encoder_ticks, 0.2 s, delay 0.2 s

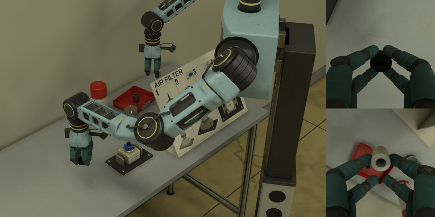R joints 78 71 -108 108 76 -64 -54, 406 -333 1005, -1 0 -100, -8 100 0, 22, tips 19 -19 130, 19 19 131, -19 11 128, -19 -11 128. L joints 45 22 -53 66 -133 86 124, 541 183 965, 0 1 -100, -5 100 1, 5, tips 19 11 131, 19 -10 131, -19 -10 130, -19 11 131. Torso joints 911. Base. Camera 47 1472 2161, 14 -80 -59, -98 -18 1
2938,2852,821,3271,2918,1317,1432,22,19,-19,130,19,19,131,-19,11,128,-19,-11,128,2564,2304,1448,2794,530,3025,3457,5,19,11,131,19,-10,131,-19,-10,130,-19,11,131,911,0,0,2048

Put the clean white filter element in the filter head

2933,2583,859,3123,2945,1283,1548,6,19,-9,128,19,4,126,-19,5,126,-19,-5,126,2563,2305,1449,2796,530,3026,3457,0,18,6,129,22,-1,127,-16,-2,127,-16,2,127,912,0,0,2048
